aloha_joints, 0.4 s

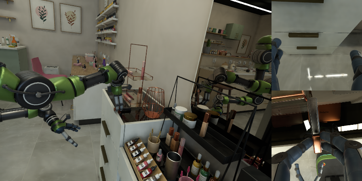R joints -27 57 45 32 -76 114, 723 155 878, 16 -1 -99, -2 -100 0, 14, tips 0 -16 145, 12 15 147, -12 16 146. L joints 19 -17 105 58 -73 37, 502 226 674, 76 -5 -65, -8 -100 -2, 126, tips 0 75 145, 12 -74 147, -12 -74 147. Torso joints 495. Camera 503 -580 1231, 38 88 -30, 93 -36 11
[0.325, -0.288, 1.837, 1.016, -1.269, 0.643, 1.00, 0.000, 0.075, 0.145, 0.012, -0.074, 0.147, -0.012, -0.074, 0.147, -0.469, 0.992, 0.793, 0.552, -1.330, 1.992, 0.11, 0.000, -0.016, 0.145, 0.012, 0.015, 0.147, -0.012, 0.016, 0.146, 0.495]

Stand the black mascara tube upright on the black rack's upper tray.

[0.325, -0.288, 1.837, 1.016, -1.270, 0.643, 1.00, 0.000, 0.075, 0.145, 0.012, -0.074, 0.147, -0.012, -0.074, 0.147, -0.470, 0.988, 0.817, 0.551, -1.345, 2.003, 0.10, 0.000, -0.017, 0.145, 0.012, 0.016, 0.147, -0.012, 0.010, 0.147, 0.495]
